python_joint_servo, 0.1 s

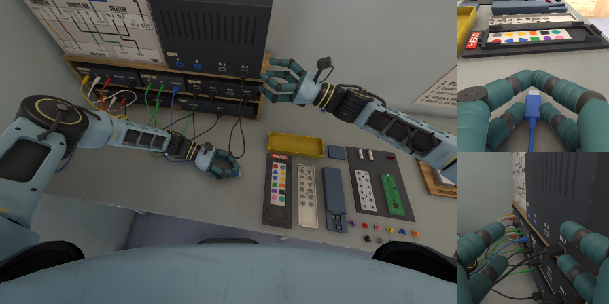R joints 49 62 -66 102 3 29 154, 544 -107 1081, 44 90 5, 90 -44 0, 49, tips 19 -33 131, 19 33 131, -19 33 131, -19 -33 131. L joints 77 22 -137 74 -158 -51 -53, 384 -19 828, -28 -90 -33, -95 30 0, 0, tips 19 5 130, 19 -5 130, -19 -13 132, -19 14 131. Torso joints 732. Base. Head 0 60. Camera 120 -1 1415, 49 0 -87, 0 -100 0
right.servo_j([0.850, 1.080, -1.154, 1.780, 0.056, 0.502, 2.696])
right.gripper.move(0.049)
right.move_thumb(0.019, -0.033, 0.131)
right.move_index(0.019, 0.033, 0.131)
right.move_middle(-0.019, 0.033, 0.131)
right.move_ring(-0.019, -0.033, 0.131)
left.servo_j([1.346, 0.386, -2.385, 1.299, -2.758, -0.890, -0.934])
left.gripper.move(0.000)
left.move_thumb(0.019, 0.005, 0.130)
left.move_index(0.019, -0.005, 0.130)
left.move_middle(-0.019, -0.013, 0.132)
left.move_ring(-0.019, 0.014, 0.131)
torso.move(0.732)
base.move(0.000, 0.000, 0.000)
head.move(0.001, 1.052)

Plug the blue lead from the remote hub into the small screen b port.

right.servo_j([0.850, 1.081, -1.153, 1.781, 0.056, 0.501, 2.695])
right.move_index(0.019, 0.032, 0.131)
right.move_middle(-0.019, 0.032, 0.131)
right.move_ring(-0.019, -0.032, 0.131)
left.servo_j([1.373, 0.431, -2.377, 1.365, -2.744, -0.871, -0.938])
left.move_thumb(0.019, -0.015, 0.118)
left.move_index(0.019, 0.025, 0.108)
left.move_middle(-0.019, 0.024, 0.108)
left.move_ring(-0.019, -0.021, 0.109)
